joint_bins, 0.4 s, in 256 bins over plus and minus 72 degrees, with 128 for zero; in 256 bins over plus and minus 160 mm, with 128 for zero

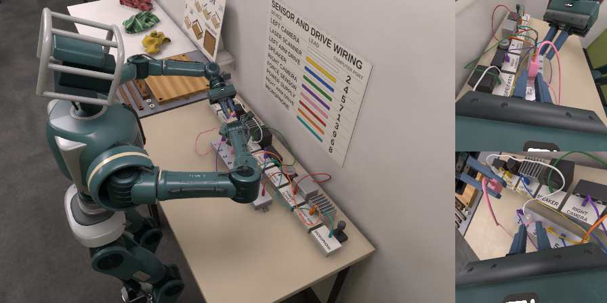R joints 85 26 -101 95 76 -36 37, 517 45 166, 30 61 -74, 66 -69 -29, 19. L joints 71 43 -79 66 139 -67 -86, 556 149 189, -2 -87 -50, -100 2 1, 16. Torso joints 439. Base. Camera -12 -936 1167, 33 64 -70, 89 -46 0

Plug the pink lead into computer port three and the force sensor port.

128 128 140 143 101 99 204 44 128 120 128 136 122 140 139 0 128 128 128 128
